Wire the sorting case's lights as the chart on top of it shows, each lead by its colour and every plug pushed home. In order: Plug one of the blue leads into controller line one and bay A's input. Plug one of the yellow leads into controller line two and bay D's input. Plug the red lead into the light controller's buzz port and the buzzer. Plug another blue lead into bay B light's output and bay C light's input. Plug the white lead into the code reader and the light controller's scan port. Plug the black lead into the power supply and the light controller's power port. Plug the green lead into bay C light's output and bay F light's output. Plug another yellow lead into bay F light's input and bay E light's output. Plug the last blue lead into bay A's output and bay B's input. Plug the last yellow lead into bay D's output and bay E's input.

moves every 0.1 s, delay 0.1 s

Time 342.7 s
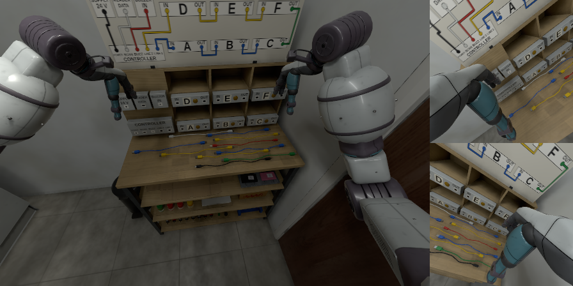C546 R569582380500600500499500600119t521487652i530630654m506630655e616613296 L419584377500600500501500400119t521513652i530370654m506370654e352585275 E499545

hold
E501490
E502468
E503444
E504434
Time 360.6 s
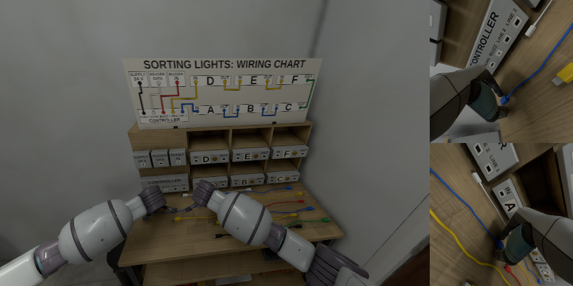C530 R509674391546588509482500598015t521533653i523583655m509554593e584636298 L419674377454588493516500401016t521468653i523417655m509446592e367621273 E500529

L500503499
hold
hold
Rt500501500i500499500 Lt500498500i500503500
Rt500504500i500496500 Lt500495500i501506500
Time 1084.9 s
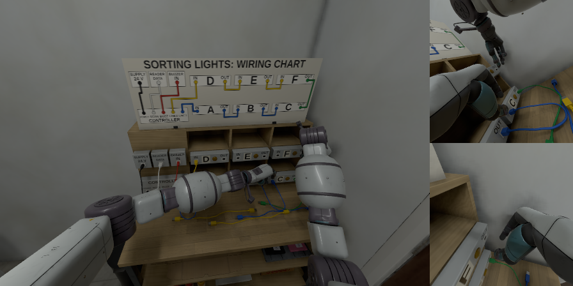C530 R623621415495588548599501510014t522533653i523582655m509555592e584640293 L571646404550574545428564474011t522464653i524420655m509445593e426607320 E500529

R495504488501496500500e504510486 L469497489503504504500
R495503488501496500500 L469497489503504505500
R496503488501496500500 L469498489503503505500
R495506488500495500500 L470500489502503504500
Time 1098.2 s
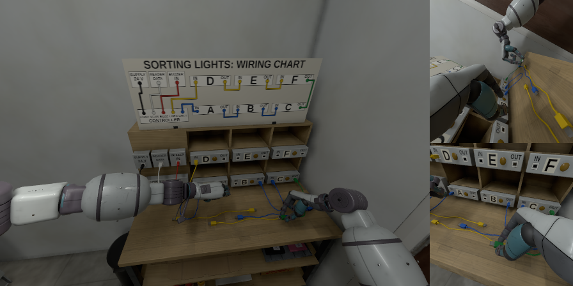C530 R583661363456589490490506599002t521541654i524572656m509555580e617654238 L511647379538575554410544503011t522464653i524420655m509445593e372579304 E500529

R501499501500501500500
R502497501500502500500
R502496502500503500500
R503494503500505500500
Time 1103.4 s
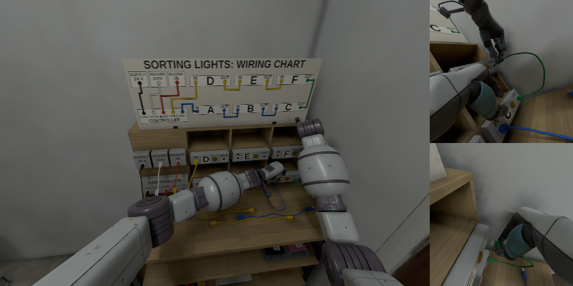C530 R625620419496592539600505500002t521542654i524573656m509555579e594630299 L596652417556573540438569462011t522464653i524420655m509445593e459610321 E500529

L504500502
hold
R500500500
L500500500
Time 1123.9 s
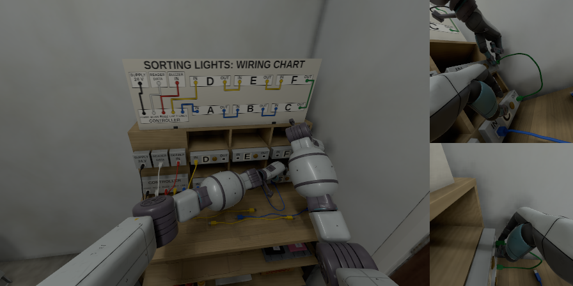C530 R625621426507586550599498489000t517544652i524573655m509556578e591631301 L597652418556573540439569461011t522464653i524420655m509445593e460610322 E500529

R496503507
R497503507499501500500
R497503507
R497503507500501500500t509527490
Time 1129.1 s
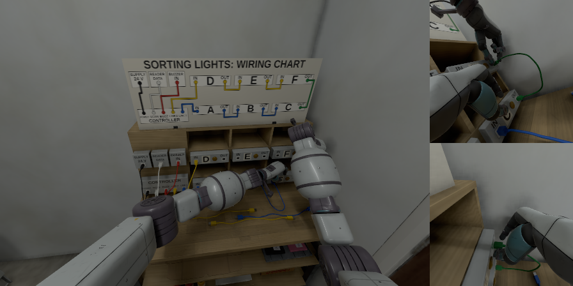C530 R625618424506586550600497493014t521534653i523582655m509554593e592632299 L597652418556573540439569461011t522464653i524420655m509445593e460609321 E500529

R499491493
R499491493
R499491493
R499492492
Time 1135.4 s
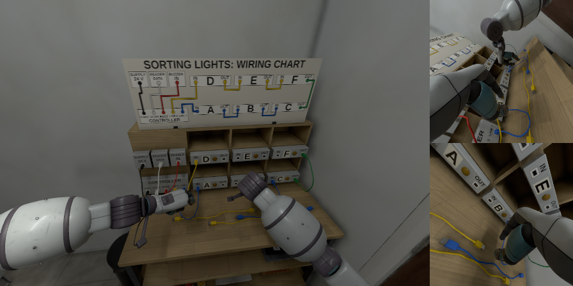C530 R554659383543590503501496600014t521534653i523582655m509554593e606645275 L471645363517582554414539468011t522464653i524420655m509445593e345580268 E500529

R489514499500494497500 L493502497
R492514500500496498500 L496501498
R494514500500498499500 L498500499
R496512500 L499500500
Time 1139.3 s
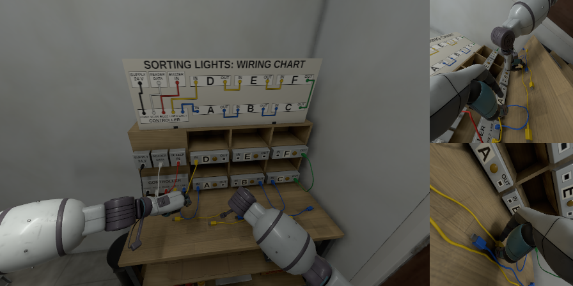C530 R548674382547588506495496600005t521539653i524574655m509554593e603648272 L469645362516582555413538468011t522464653i524420655m509445593e344579267 E500529

Rt501504500i501495500
Rt501502499i501497499
Rt501506498i501493497m500500497
Rt502511497i502489496m500499496
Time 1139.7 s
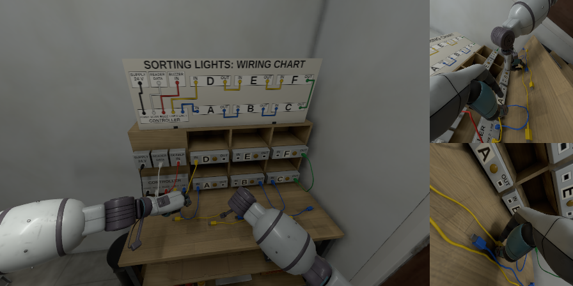C530 R548674382547588506495496600003t521540653i524573655m509554592e603648272 L469645362516582555413538468011t522464653i524420655m509445593e344579267 E500529

R500502500500500500500t501510497m500499496
Rt501511497i502488496m500500496
Rm500500496
Rm500500496
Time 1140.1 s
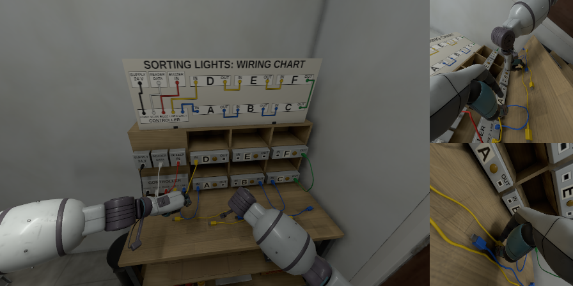C530 R548674382547588506495496600001t521541653i524573655m509554587e603648272 L468645362516582555413538468011t522464653i524420655m509445593e343579267 E500529

Rm500500496
hold
Rm500500496
hold
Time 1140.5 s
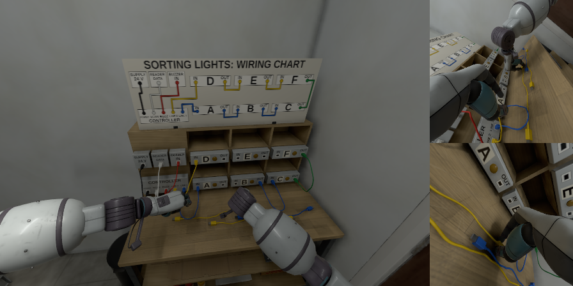C530 R548674382547588506495495600001t521541653i524572655m509554583e603648272 L468645362516582555413538468011t522464653i524420655m509445593e344579266 E500529

Rt502511497i502487496m500501497
R501501500t502512497
R501499499m500502498
R503497500i502486495
R504495501t502510497i502488496
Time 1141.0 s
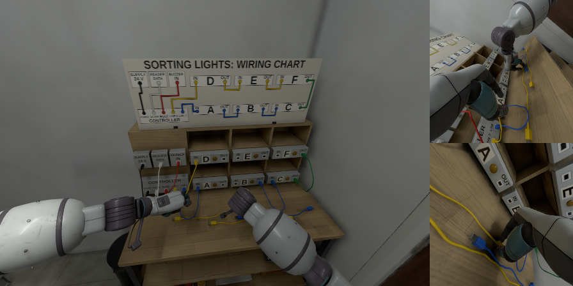C530 R548674382547588506495496600002t521541653i524572655m509555579e603648272 L469645362516582555413538468011t522464653i524420655m509445593e344579266 E500529

R505493501t501506499i501493498
R505492501t501505499i501495499
R507491502500499499500m500500501
R508490503i501494498
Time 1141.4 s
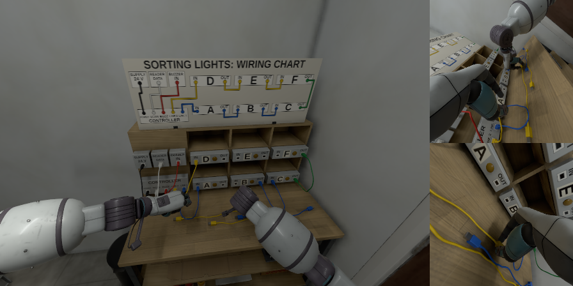C530 R551671383547588506495496600003t521540653i524573655m509556578e605647272 L468645362516582555413538468011t522464653i524420655m509445593e343579266 E500529

R510491503
R512491503500500499500
R513492503500499498500
R512492503
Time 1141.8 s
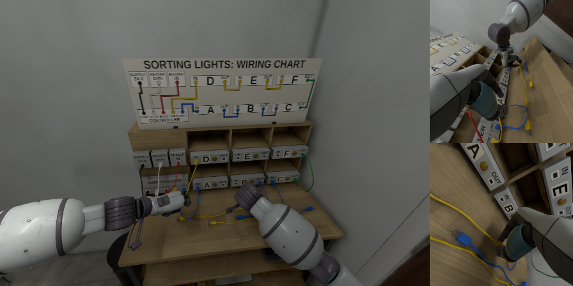C530 R555667384549587507494496600003t521540653i524572655m509556579e608645273 L469645362516582555413538468011t522464653i524420655m509445593e343579266 E500529

R512492503500499499500
R512491503e511492502
R512491503501499498500
R512492503
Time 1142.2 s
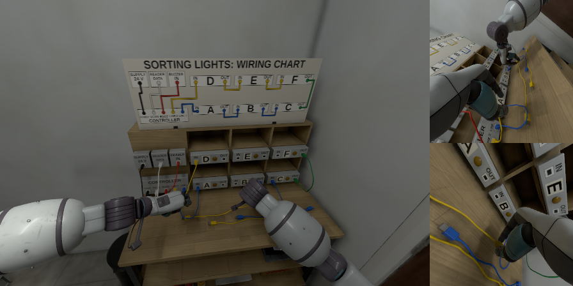C530 R561663385550586508492495600003t521540653i524572655m509556579e612642273 L469645362516582555413538468011t522464653i524420655m509445593e344579266 E500529

R512493502500499499500
R513493503500499499500
R513494503
R514495503500499499500
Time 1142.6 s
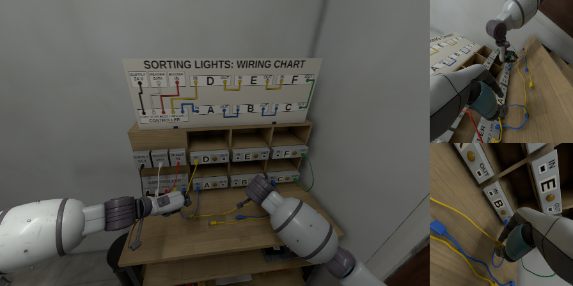C530 R566660386552585509490495599003t521540653i524572655m509556579e616640273 L469645362516582555413538468011t522464653i524420655m509445593e344579266 E500529

R514495503
R514495503
R513496503500500499500
R514496503500499499500
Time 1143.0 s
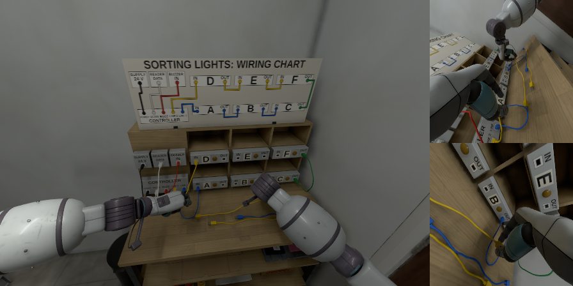C530 R572658388552585510490495599003t521540653i524572655m509556579e619638272 L468645362516582555413538468011t522464653i524420655m509445593e343579266 E500529

R514495503500499499500
R514495503
R513495503
R513495504500499499500
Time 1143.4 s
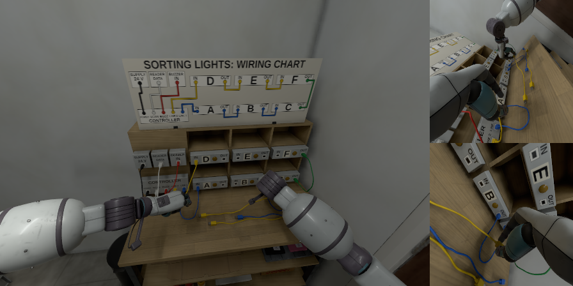C530 R578656389553584510489495599003t521540653i524572655m509556579e623636271 L468645362516582555413538468011t522464653i524420655m509445593e343579266 E500529

R512496503
R511497502
R510498502
R508498502
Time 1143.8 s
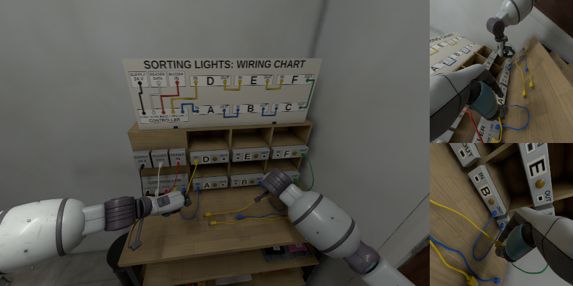C530 R583654390554584510488496599003t521540653i524572655m509556579e625634270 L468645362516582555413538468011t522464653i524420655m509445593e343579266 E500529

R505498501500499499500
R503499501
hold
hold
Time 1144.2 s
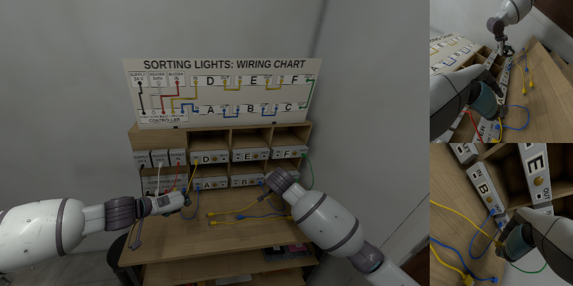C530 R585654391554583511487496599003t521540653i524572655m509556579e626633270 L468645362516582555413538468011t522464653i524420655m509445593e343579266 E500529

hold
R500499500e498503499
Re488514495 Le500496501
Re478523492
Rt502507498e473526491
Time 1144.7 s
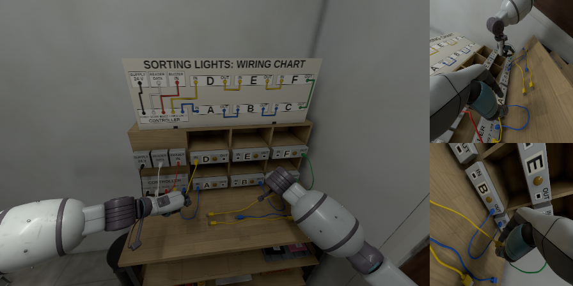C530 R585653391554583511487496599003t521540653i524572655m509556579e624636269 L468645362516582555413538468011t522464653i524420655m509445593e343579267 E500529

Rt502508498i501493498e472525492
Rt502510497i501491497e470524493
Rt502511497i501489497e468524493
Rt502512496i502488496m500500499e469521494
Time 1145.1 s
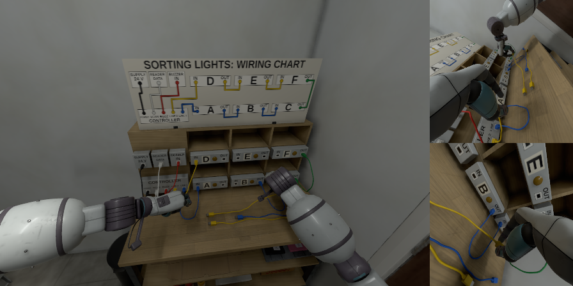C530 R585653391554584511487496599003t521541653i524572655m509556579e613646266 L469645362516582555413538468011t522464653i524420655m509445593e344579267 E500529

Rt502513496i502487495
Rt502511497i502488496
Rt502509498i502491498 L500500500
Rt502505499i501495499
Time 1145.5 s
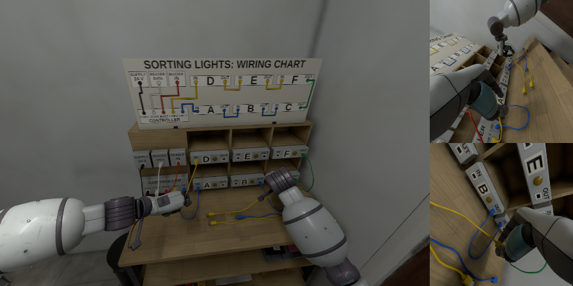C530 R585653391554583511487496599002t521541653i524572655m509556578e605651265 L469645362516582555413538468011t522464653i524420655m509445593e344578267 E500529

Rt501505499m500500501
hold
Lt500501500i500499500
Lt500502500i500498500
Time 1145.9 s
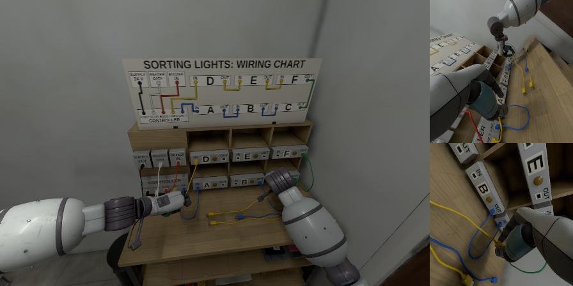C530 R585653391554583511487496599003t522540653i524572655m509556579e605651265 L468645362516582555413538468011t522464653i524420655m509445593e343578267 E500529

L501500501500499500500
R501500500 L503501501499498500500
R501500501500499500500 L505501501499497500500i499499500
R502499501500498500500 L506501502499495501500
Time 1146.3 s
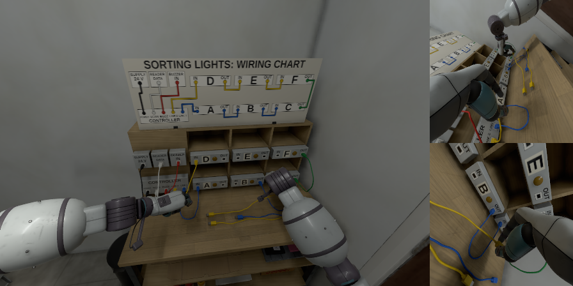C530 R585653391554583511486496599003t521540653i524572655m509556579e605651265 L469645362515583554414538465014t521466653i523419655m509445593e344580268 E500529

R502498501500498500500 L507502502499494501500
R503498501500497500500 L509502503499492501500
R503498502500497500500 L510501504498491501500
R504498502500497500500 L512502505498490501500
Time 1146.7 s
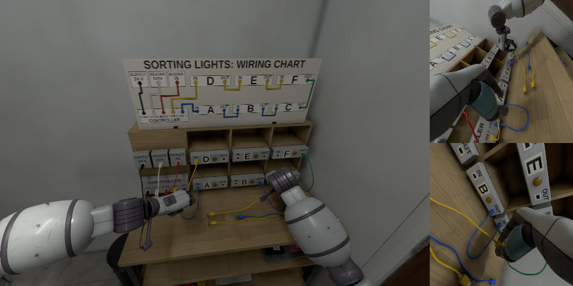C530 R586652391554583513483496598003t521540653i524572655m509556579e607650264 L473646363508584553418536455014t521466653i523418655m509445593e347585271 E500529

R503498501500496500500 L513503505498489501500
R503499501500496500500 L513504505497488501500
R504498501501496501500 L513504505497488502500
R504498502501496501500 L514504505498488502500
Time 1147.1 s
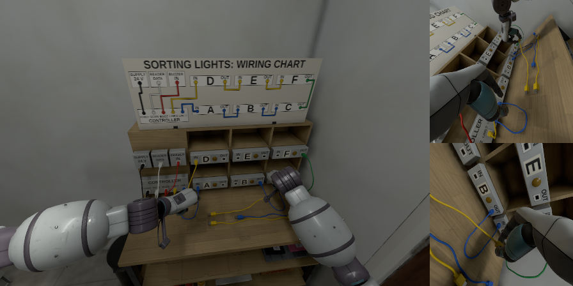C530 R587652392553583517477495597003t521540653i524572655m509556579e610649263 L478648365498587550426532441014t521466653i523418655m509445593e354593278 E500529

R504497502500496500500 L515505504498488502500
R504497502500496500500 L514505505497488502500
R504497501500496500500 L513505506497488502500e524513522
R504498501500496500500 L514504506498488502500
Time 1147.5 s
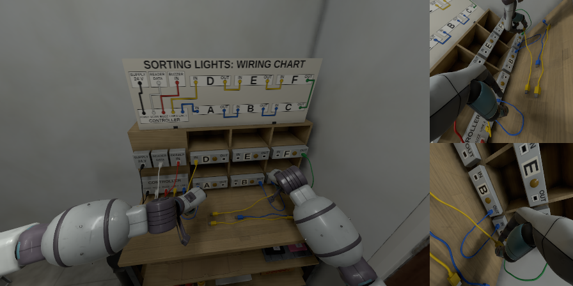C530 R589651393552583520471495596003t521540653i524572655m509556579e613648262 L483650367488589545437528427014t521466653i523418655m509445593e364600286 E500529

R504497501500496500500 L514503505498488502500
R504498501500496500500 L514504505497488502500
R503497501500496500500 L514505506497488501500
R503497502500496500500 L514505505498488502500
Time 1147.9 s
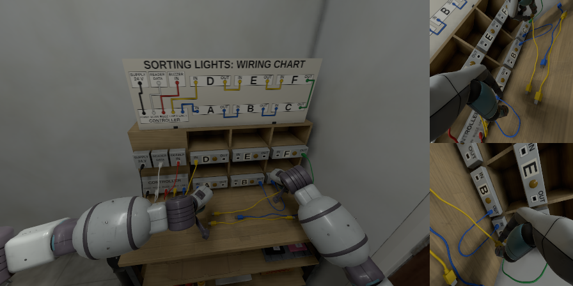C530 R590650394551583523466495594003t521540653i524572655m509556579e616646262 L488652370479590538450524416014t521466653i523418655m509445593e375606294 E500529

L513506505498489502500
R502499501500498500500 L512506505497489502500e528509518
L512506505497488502500
R502499501 L512506506497488502500
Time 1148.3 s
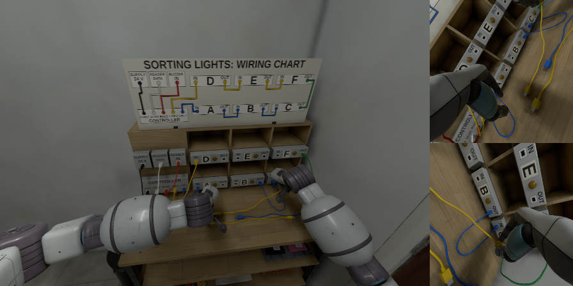C530 R591649394551583524463496593003t521540653i524572655m509556579e617645262 L493654371471591530465519408014t521466653i523418655m509445593e387611301 E500529

R502499500500499500500 L513507505497488502500
R502499500500498500500 L512507505498488502500
R501499500 L512507505498489502500
R501499501500499501500 L511507506497489501500
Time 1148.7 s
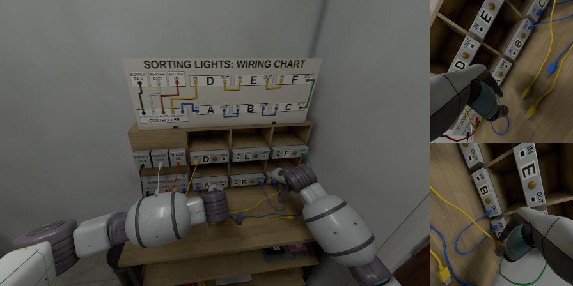C530 R592648394551582525461496592003t521540653i524572655m509556579e618645261 L497657373465591521481515403014t521466653i523418655m509445593e399616306 E500529

R501499501500498500500 L511506506497488501500e529505511
R502499501 L511507506497488502500
R502500500500499500500 L512505506498489502500
R502500500500499500500 L512506506498489502500
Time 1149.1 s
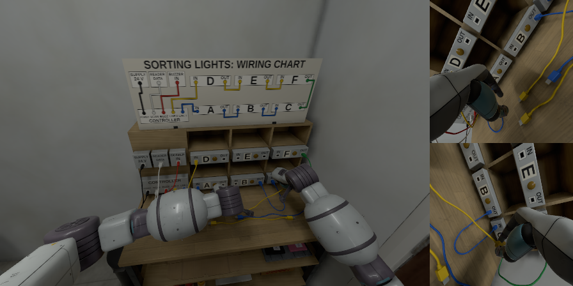C530 R592648395550582526459496591003t521540653i524572655m509556579e619644261 L502660375461591510498510401014t521466653i523418655m509445593e412618310 E500529

R501499501500498500500 L512506506498488502500
R501498501 L511506506497489501500
L510506505498491501500
R501500500500499500500 L509507504499493501500
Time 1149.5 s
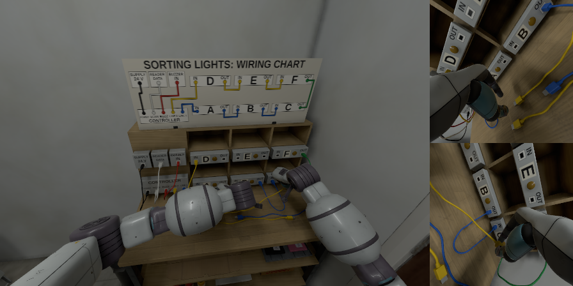C530 R593648395550582527458496591003t521540653i524572655m509556579e620644261 L506662377459591501512507401014t521466653i523418655m509445593e421620312 E500529

L508508503499495501500
L507508503499497501500
L505507501
L503506500
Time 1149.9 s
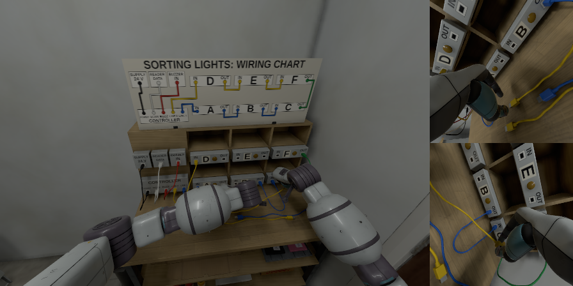C530 R593648395550582527457496590003t521540653i524572655m509556579e620643261 L509666378457590497519505402014t521466653i523418655m509445593e430622313 E500529

L502505500
hold
hold
hold
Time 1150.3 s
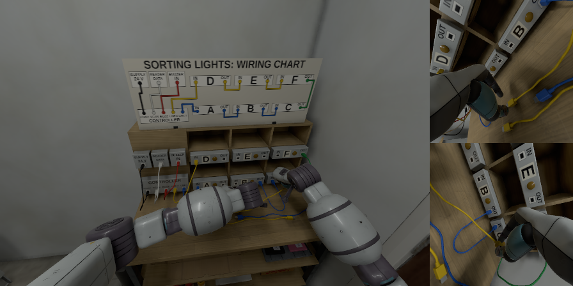C530 R593648395550582527457496590003t521540653i524572655m509556579e620643261 L510667378457590497518505402014t521466653i523418655m509445593e431623312 E500529

L501502500e499498502
L501504500500501500500
L502505500
L502505500500502499500
L502505500
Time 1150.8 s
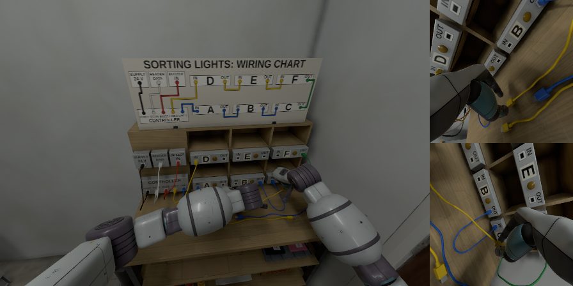C530 R593648395550582527457496590003t521540653i524572655m509556579e621643261 L511668378457590497517505402014t521466653i523418655m509445593e430622312 E500529

L501505500500502500500
L502505500
L502505499500502500500
L502505499
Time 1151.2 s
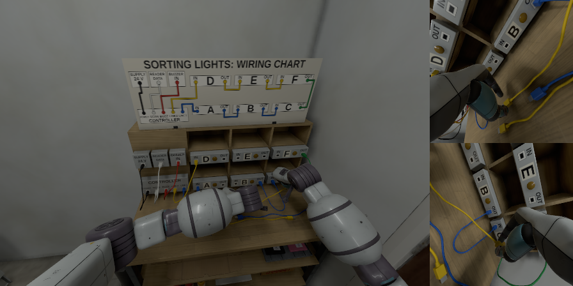C530 R593648395550582527457496590003t521540653i524572655m509556579e621643261 L511671378457590498515505401014t521466653i523418655m509445593e430623312 E500529

L502504500500501500500
L501504500
L500503499
L499503499
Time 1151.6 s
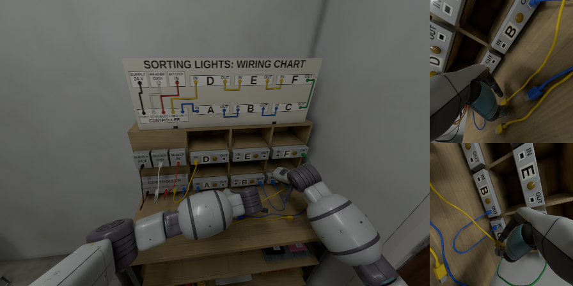C530 R593648395550582527457496590003t521540653i524572655m509556579e621643261 L512673378457590499513505401014t521466653i523418655m509445593e430624311 E500529

L499503500
L500503500
L500502500
hold
